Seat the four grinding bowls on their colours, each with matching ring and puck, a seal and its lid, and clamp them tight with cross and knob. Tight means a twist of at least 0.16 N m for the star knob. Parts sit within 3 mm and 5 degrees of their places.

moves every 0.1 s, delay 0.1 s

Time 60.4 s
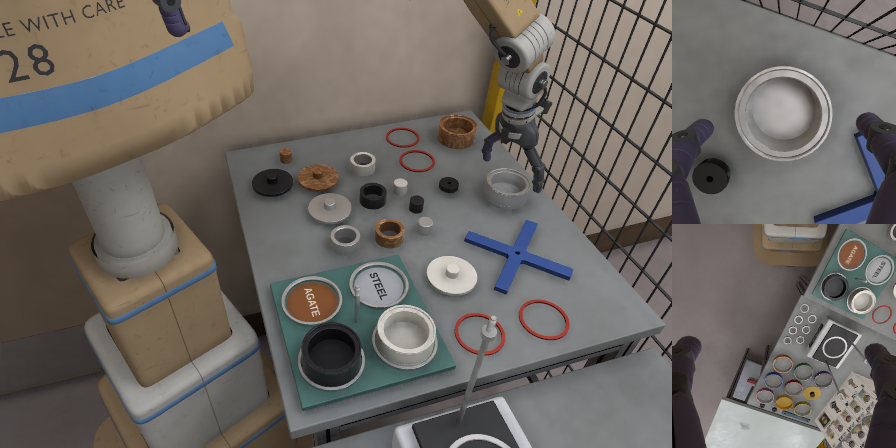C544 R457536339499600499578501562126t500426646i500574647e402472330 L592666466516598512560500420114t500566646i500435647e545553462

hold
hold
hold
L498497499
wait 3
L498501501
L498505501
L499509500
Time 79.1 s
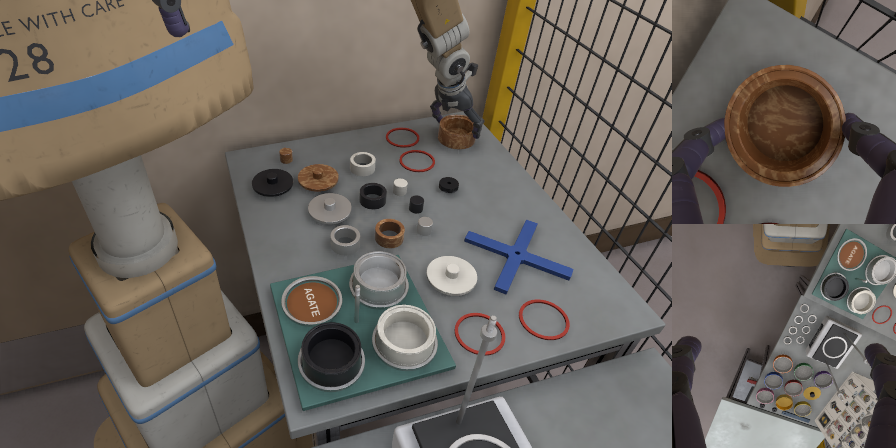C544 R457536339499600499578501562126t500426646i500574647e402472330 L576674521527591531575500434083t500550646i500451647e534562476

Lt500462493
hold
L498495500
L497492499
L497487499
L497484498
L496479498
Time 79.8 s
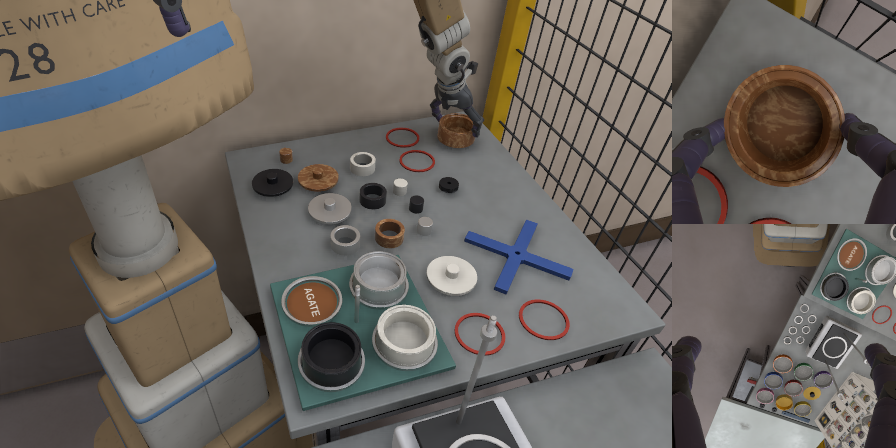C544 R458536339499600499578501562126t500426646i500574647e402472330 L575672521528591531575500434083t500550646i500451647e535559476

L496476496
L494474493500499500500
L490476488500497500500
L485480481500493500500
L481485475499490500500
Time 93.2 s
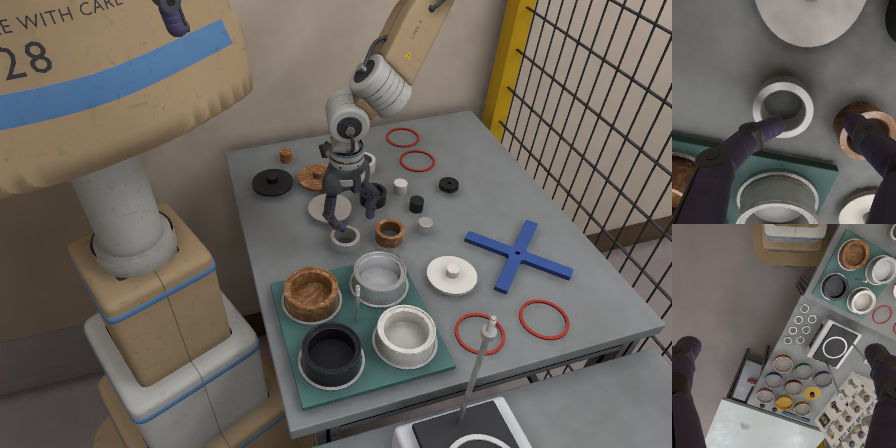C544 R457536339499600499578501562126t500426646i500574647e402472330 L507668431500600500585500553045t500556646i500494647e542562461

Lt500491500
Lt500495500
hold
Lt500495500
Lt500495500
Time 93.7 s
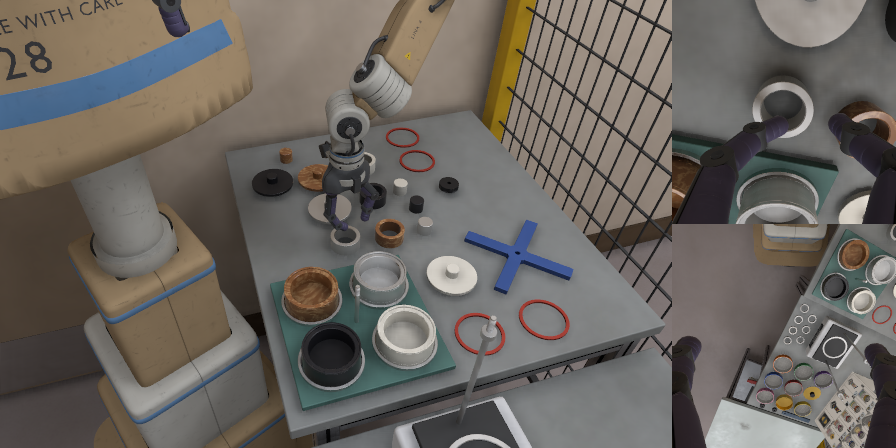C544 R457536339499600499578501562126t500426646i500574647e402472330 L507668431500600500585500553030t500543646i500496647e542562461

Lt500495500
Lt500495500
Lt500495500
Lt500495500
Lt500495500
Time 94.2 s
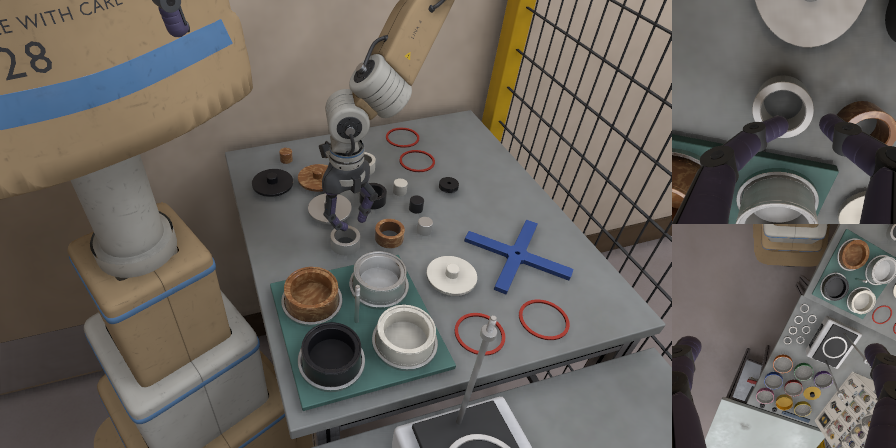C544 R457536339499600499578501562126t500426646i500574647e402472330 L507668431500600500585500553023t500536646i500496647e542562461

Lt500494500
Lt500494500
Lt500494500
Lt500494500
Lt500494500
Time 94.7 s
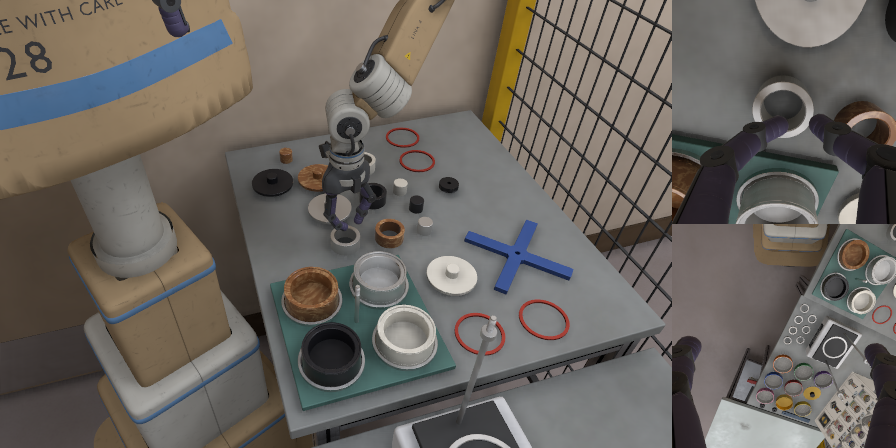C544 R457536339499600499578501562126t500426646i500574647e402472330 L507668431500600500585500553015t500527646i500496647e542562461

Lt500494500
Lt500494500
Lt500494500
Lt500494500
Lt500494500
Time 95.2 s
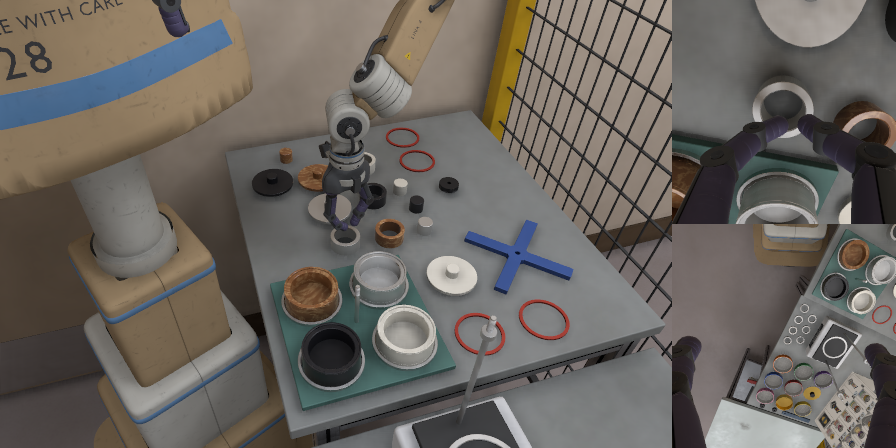C544 R457536339499600499578501562126t500426646i500574647e402472330 L507668431500600500585500553006t500518646i500496647e542562461

Lt500494500
Lt500494500
Lt500494500
Lt500494500
Lt500508499i500488499
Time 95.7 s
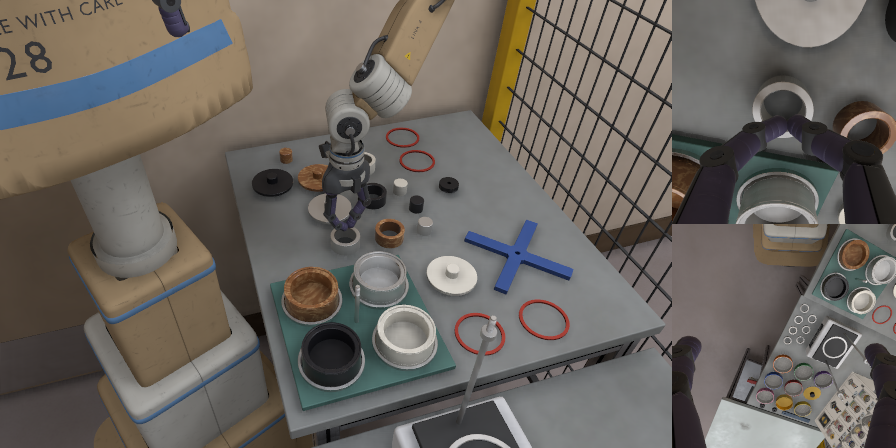C544 R457536339499600499578501562126t500426646i500574647e402472330 L507668431500600500585500553000t500510647i500495647e542562461

L499499500t500521499i500477499
Lt500529499i500466499
L498500499t500529500i500468500
L498500500t500519500
L499500500
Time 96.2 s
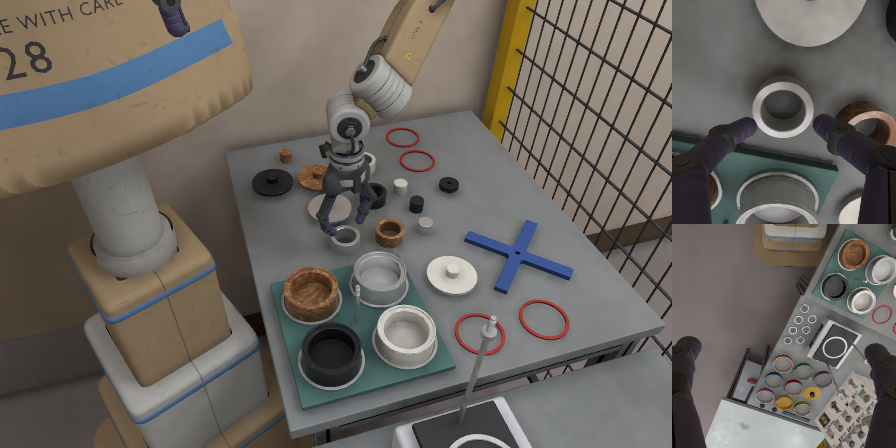C544 R457536339499600499578501562126t500426646i500574647e402472330 L507669430500600500585500553053t500535646i500466647e542562460

L499501500
L499501500
hold
L499499500
hold
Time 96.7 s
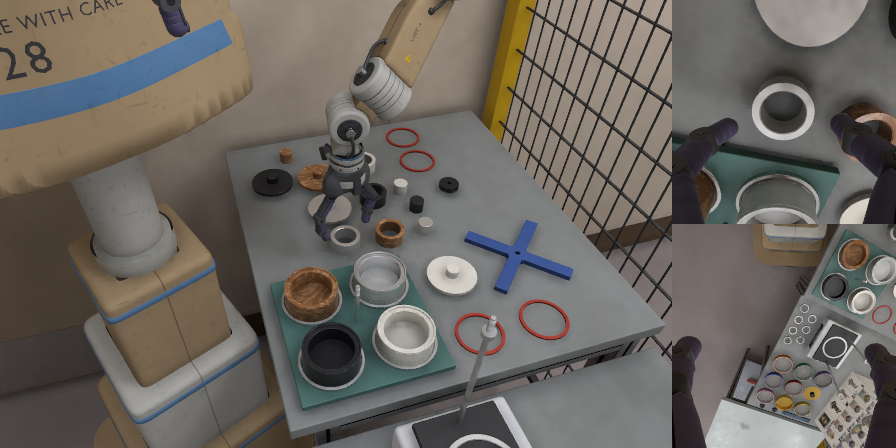C544 R457536339499600499578501562126t500426646i500574647e402472330 L507670430500600500585500553074t500545646i500455647e541563460

hold
L499503500
L498507500
L498509500
L498510500
L498508500
L499505500
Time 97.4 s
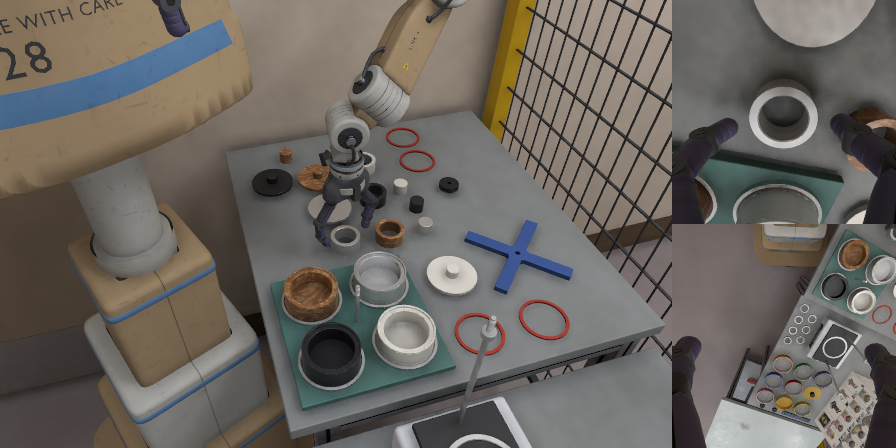C544 R457536339499600499578501562126t500426646i500574647e402472330 L507674430500600500585500553074t500545646i500455647e541565459

L499502500
hold
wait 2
Lt500495500i500505500
hold
Li500505500
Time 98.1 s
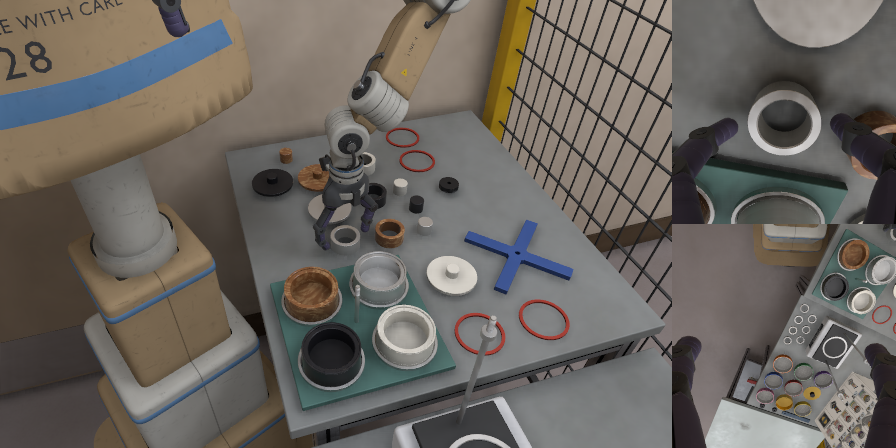C544 R457536339499600499578501562126t500426646i500574647e402472330 L507676430500600500585500553073t500545646i500456647e540566458

Lt500495500i500505500
Lt500495500i500505500
Lt500495500i500505500
Lt500495500i500505500
Lt500495500i500505500
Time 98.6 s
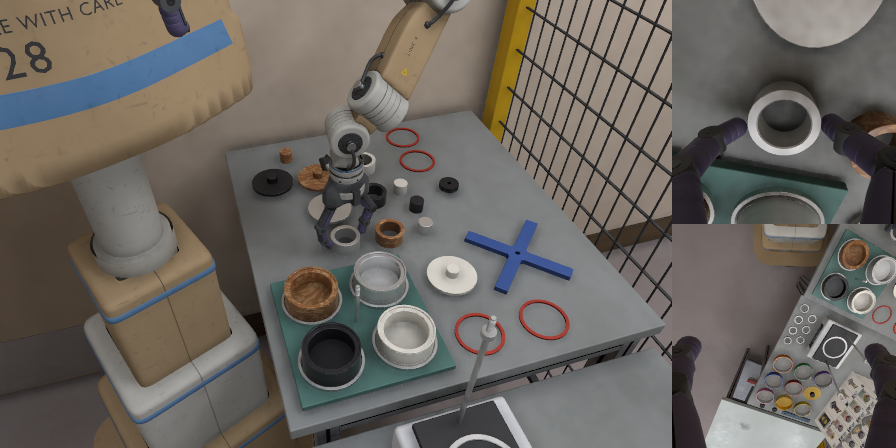C544 R457536339499600499578501562126t500426646i500574647e402472330 L507676430500600500585500553057t500537646i500463647e540566458

Lt500500499i500505500
Lt500498499i500503499
Lt500494499i500508499
Lt500489498i500512497
Li500513497
Lt500490498i500514497
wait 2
L499496500
L499493500e503495499
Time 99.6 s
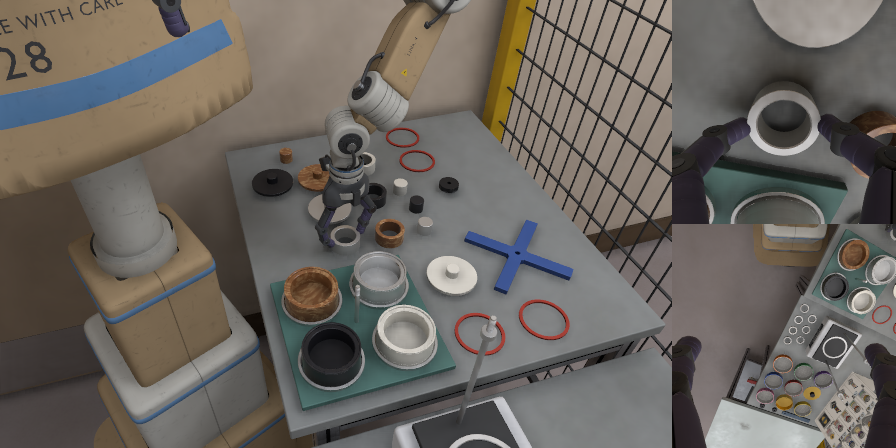C544 R457536339499600499578501562126t500426646i500574647e402472330 L507676430500600500585500553051t500534646i500466646e540567458

L499489500
L499486500
L499483501
L499480501
L499477500
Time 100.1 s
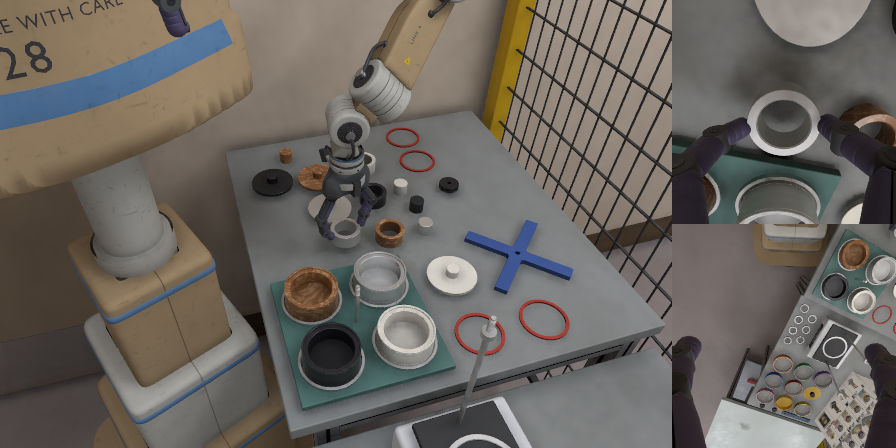C544 R457537339499600499578501562126t500426646i500574647e402472330 L507670430500600500585500553051t500534646i500466646e541563459

L498475499
L499473498
L500472496
L504477487
L509483477
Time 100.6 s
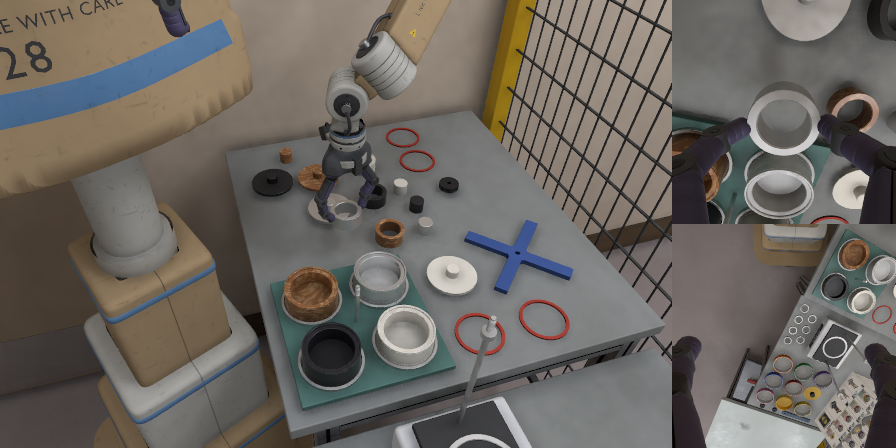C544 R457536339499600499578501562126t500426646i500574647e402472330 L507657429500600499585500553051t500534646i500466646e543557462

L512490471
L514495469e508499472
L514498470
L514498471
L512498473
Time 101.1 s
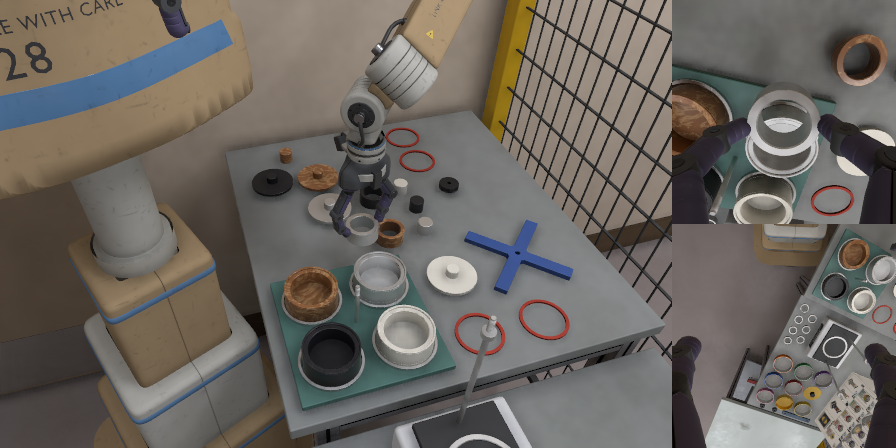C544 R458537339499600499578501562126t500426646i500574647e402472330 L514654414500600500585500553051t500534646i500466646e547556450

L511499474
L510501477
L508503479
L505508486
L503512493
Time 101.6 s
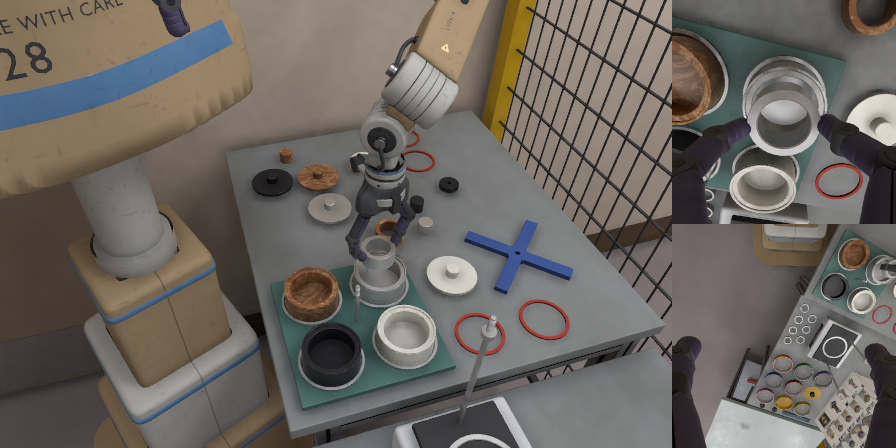C544 R457536339499600499578501562126t500426646i500574647e402472330 L520656402500600500585500553051t500534646i500466646e547557440

L501513498
L500511500
L499509500
L498507500
L498504500
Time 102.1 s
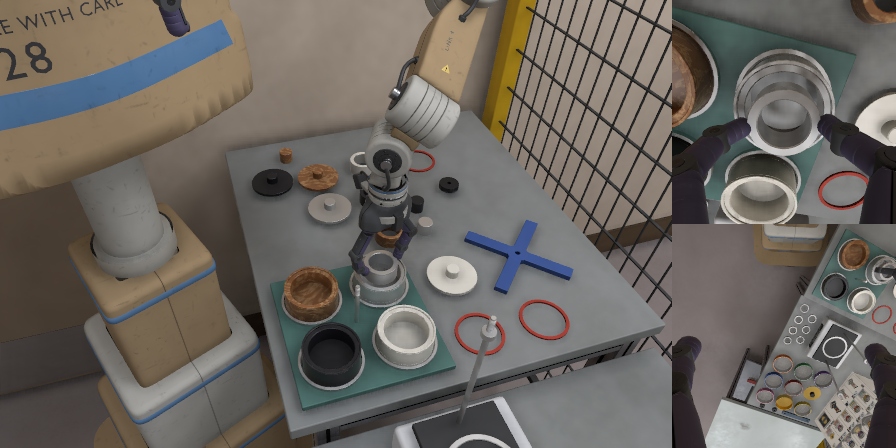C544 R457536339499600499578501562126t500426646i500574647e402472330 L521663401500600500585500553051t500534646i500466646e546561438

L498502500
hold
L499498501
hold
hold
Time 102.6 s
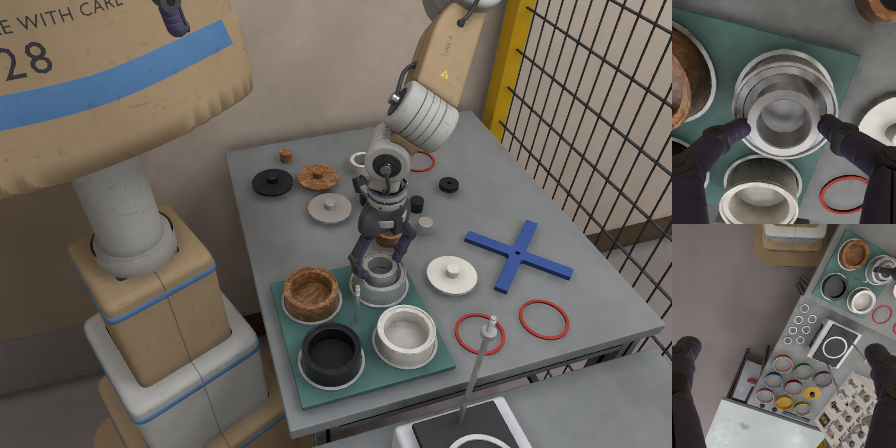C544 R457536339499600499578501562126t500426646i500574647e402472330 L521664401500600500585500553051t500534646i500466646e545562438

L499499500
L499500500
L499501501
L499501501
L499500500
L499499500
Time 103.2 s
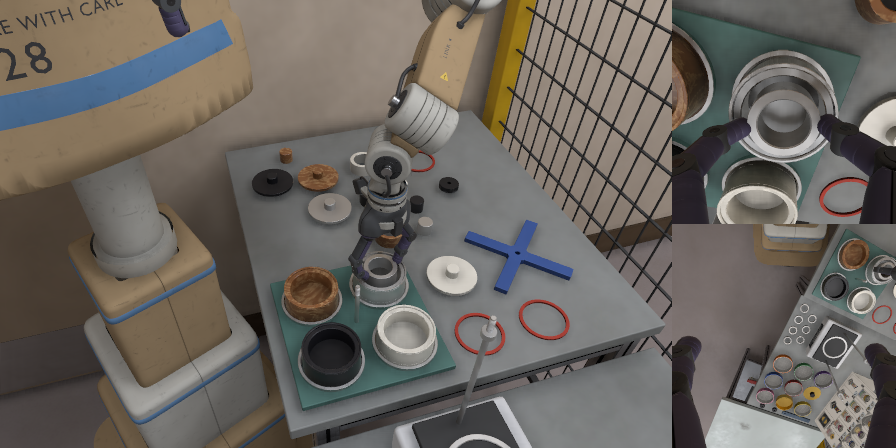C544 R457536339499600499578501562126t500426646i500574647e402472330 L521666401500600500585500553051t500534646i500466646e545563438

hold
L499498500
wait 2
L499499500t500493499i500510498
Lt500498500i500504500
Lt500501500i500499500
Lt500503500i500497500
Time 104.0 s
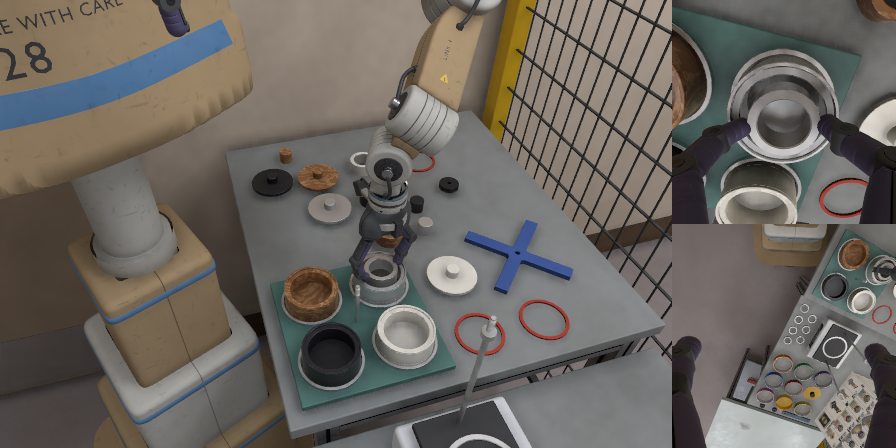C544 R457536339499600499578501562126t500426646i500574647e402472330 L521666401500600500585500553052t500534646i500466646e545563438

L499498501t500504500i500497500
Li500497500
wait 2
Li500498500
Lt500503500
hold
Li500498500
Lt500504500
hold
L499496500i500501500
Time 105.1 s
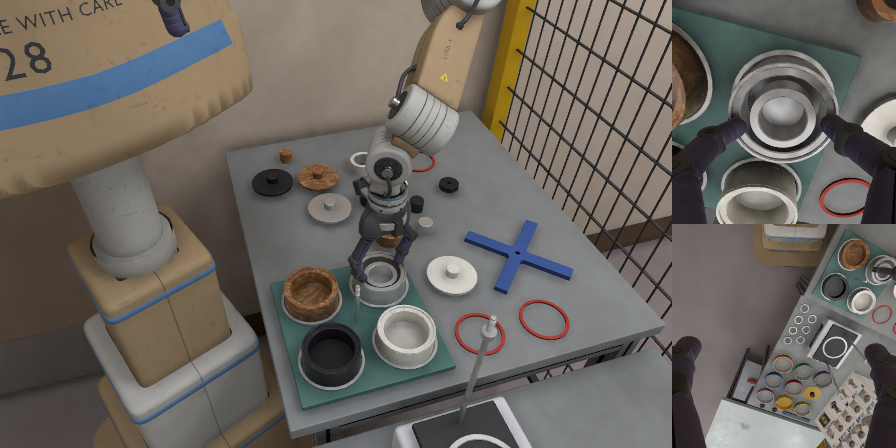C544 R457536339499600499578501562126t500426646i500574647e402472330 L521666401500600500585500553059t500537646i500462646e545563438

L499492500500501500500
L499487502500502500500
L499485504500503500500t500499500i500499500
L499490504500503500500i500499500e503492502
hold
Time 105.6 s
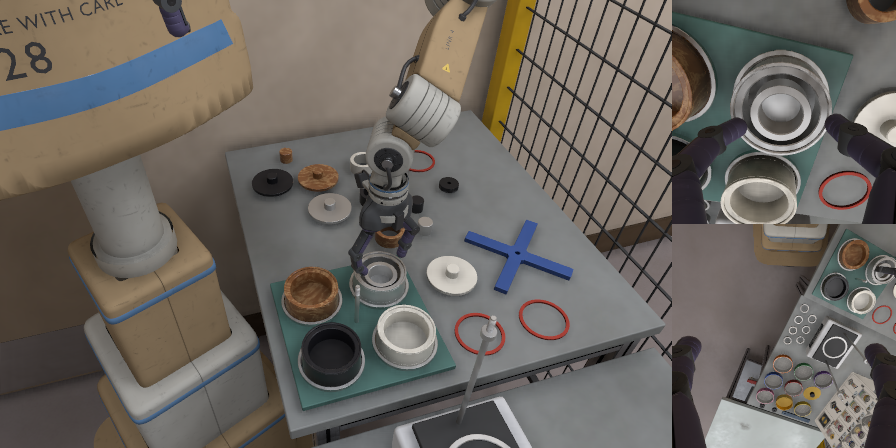C544 R458536339499600499578501562126t500426646i500574647e402472330 L522662402500600500586500551061t500541646i500462647e546561440

L498498500
hold
L499498501t500506500i500494500
L500498507500505500500i500493500
L501497514500511500500
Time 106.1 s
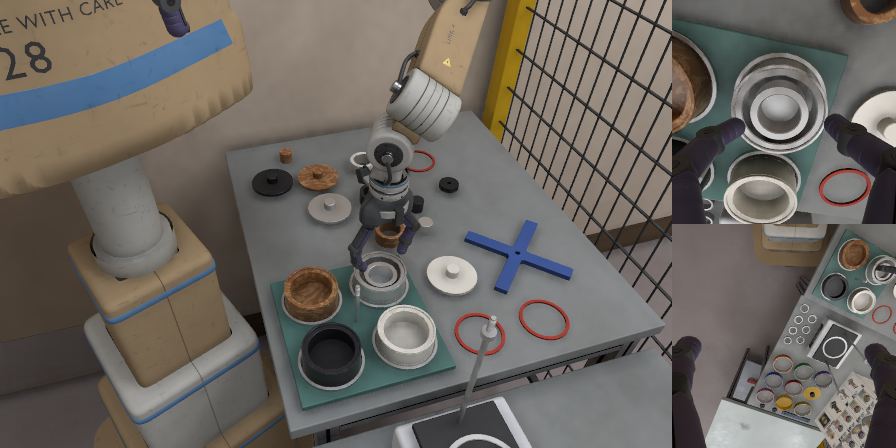C544 R457537339499600499578501562126t500426646i500574647e402472330 L522661402500600499587500549066t500542646i500460647e547559440

L502498520500514500500
L504498523500516500500
L504499524500518500500
L504499525500518499500
L504499526500518499500
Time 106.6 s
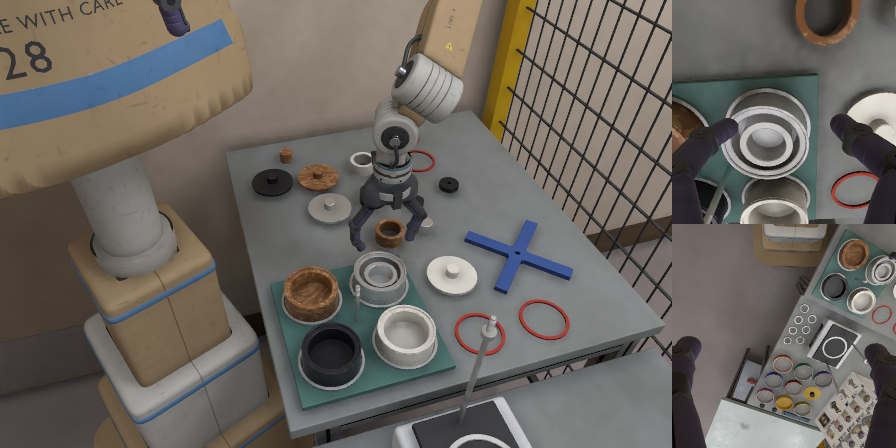C544 R457536339499600499578501562126t500426646i500574647e402472330 L524661413500600500597500523073t500545646i500455646e547556449

L505498525500518500500
L504499525500518500500
L504499525500518500500
L503499523500517500500
L503499521500515500500
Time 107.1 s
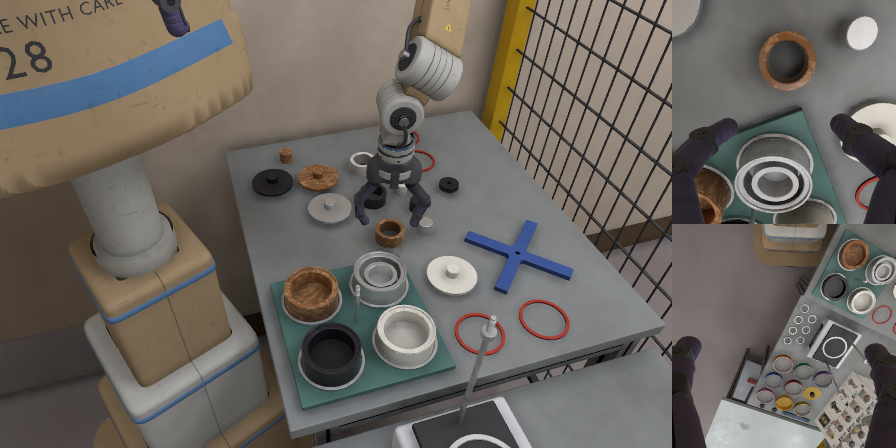C544 R457536339499600499578501562126t500426646i500574647e402472330 L526661426500600500600500491073t500545646i500455646e545552461

L502502518499513500500
L502506515499511500500
L501510512500509500500
L501513508500506500500
L500514504
